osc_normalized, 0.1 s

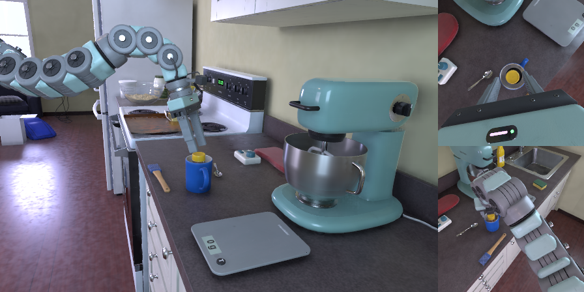R 755 -205 136, 27 -21 -94, -62 -78 0, 58. Base. Camera 504 -994 406, 36 88 -31, 93 -36 5

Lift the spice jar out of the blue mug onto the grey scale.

[0.015, -0.010, -0.037, -0.004, 0.000, 0.001, 0.09, 0.000, 0.000, 0.000]
